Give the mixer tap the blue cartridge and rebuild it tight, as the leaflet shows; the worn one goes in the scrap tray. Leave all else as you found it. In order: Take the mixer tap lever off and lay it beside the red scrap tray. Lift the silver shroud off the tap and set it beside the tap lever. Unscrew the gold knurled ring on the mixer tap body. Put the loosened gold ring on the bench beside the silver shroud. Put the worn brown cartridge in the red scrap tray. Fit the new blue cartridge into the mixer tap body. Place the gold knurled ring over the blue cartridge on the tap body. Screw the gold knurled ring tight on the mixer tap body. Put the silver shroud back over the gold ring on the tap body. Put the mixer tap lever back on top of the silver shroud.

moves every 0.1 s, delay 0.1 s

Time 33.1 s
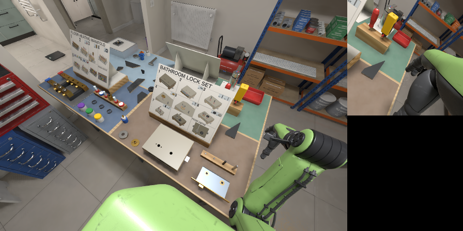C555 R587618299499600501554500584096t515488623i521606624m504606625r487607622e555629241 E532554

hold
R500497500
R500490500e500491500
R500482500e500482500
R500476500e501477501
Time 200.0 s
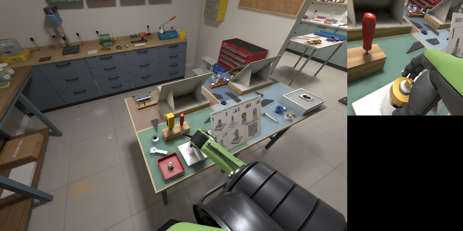C546 R529668357482598511553500585067t513507624i524588625m506589625r490540561e575624275 E467546

R500486500500504500500m500499500r500500503
R500474500501507499500t501496500i500504500m500504500
R499470500502504498500t501494500i500507500m500507500
R499472500502500497500
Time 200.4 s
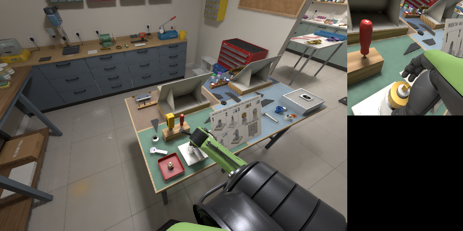C546 R529663357483598513558499582066t514506624i524587626m506587625r490541566e575624277 E467546

R497467501503496495500
R494459502503494494500
R488453503502493493500
R483450505500494493500
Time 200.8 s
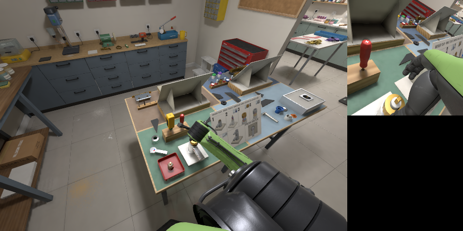C546 R528648358489598516554492584077t515501624i524593626m506593625r490541566e575621282 E467546

R477451507499493495500
R472453508498491497500
R467458511497489498500
R463466514496487499500
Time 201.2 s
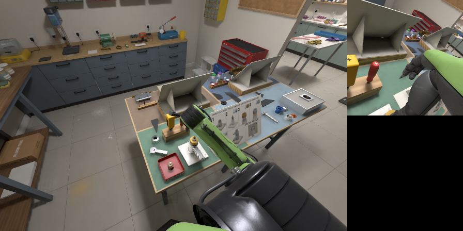C546 R520628360494599515544489589077t515501624i524593626m506593625r490541566e563623295 E467546

R458475516496485501500
R454483516496484502500
R451494516497483503500
R450506517498483503500
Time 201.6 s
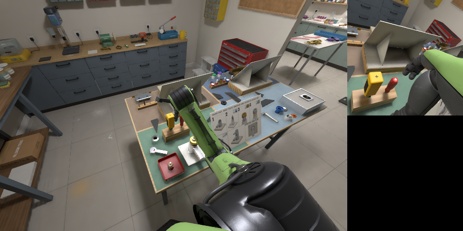C546 R503616367491599507524495597077t515501624i524593626m506593625r490541566e540622306 E467546

R453520515498483502500
R458531513499485501500
R465540511499486501500
R471546510500488500500
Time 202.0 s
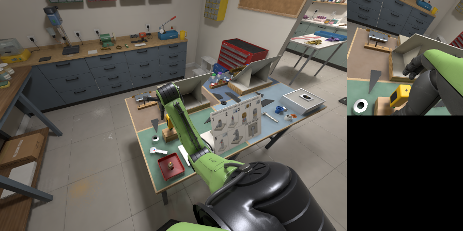C546 R483623373488599501501499600078t515501624i524593626m506593625r490541566e524623305 E467546

R476549509501489499500
R479552507501489499500
R483554505501490498500
R486554504501491498500
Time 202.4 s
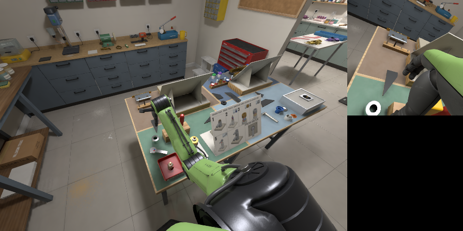C546 R472642377490599499483500599078t515501624i524593626m506593625r490541566e519626299 E467546

R490555502501491497500
R493556500501492497500
R496556500501492497500
R498553500502493497500
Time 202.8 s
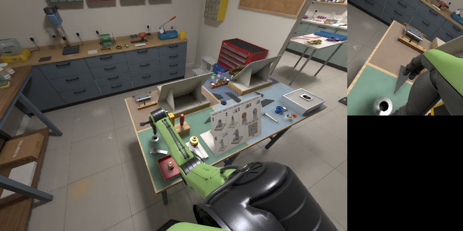C546 R467665379494600498470500595078t515501624i524593626m506593625r490541566e517628295 E467546

R500546499502494497500
R501536498501495498500
R501521499
hold
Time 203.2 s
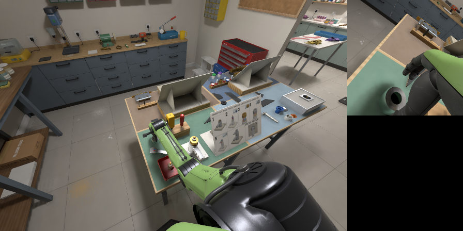C546 R466684378499600499461500592078t515501624i524593626m506593625r490541566e515628294 E467546

hold
R501500500500500500500
R501502500
R501513502
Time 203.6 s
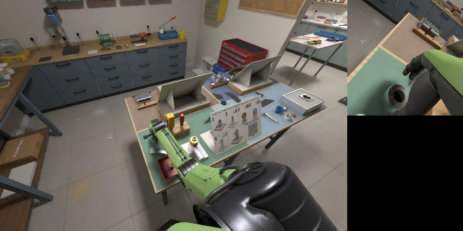C546 R466685378499600500460500592078t515501624i524593626m506593625r490541566e515628294 E467546

R502524504
R502526503
R502522501
R501512500
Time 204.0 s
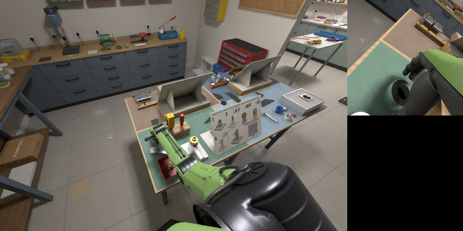C546 R467693379499600499461500592078t515501624i524593626m506593625r490541566e514627296 E467546

R500504500
hold
Rt500506500i500497500m500496500
Ri500496500m500495500
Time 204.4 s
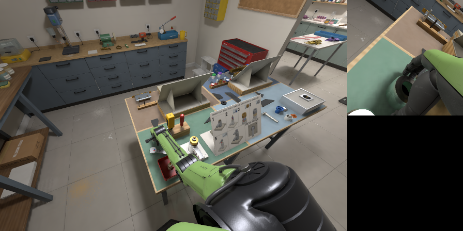C546 R467697380499600500460500592078t515501624i524593626m506593625r490541566e513626297 E467546

Rt500506500m500495500
Rt500505500i500496500m500495500
Rt500505500i500496500m500495500
Rt500505500i500496500m500495500
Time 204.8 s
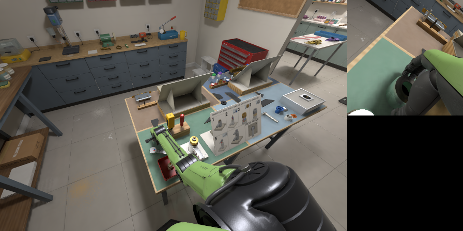C546 R467697379499600500460500592066t515507624i524589626m506587625r490541566e513626297 E467546

Rt500505500i500496500m500495500
Rt500504500i500496500m500495500
Rt500504500i500496500m500495500
Rt500504500i500496500m500498500
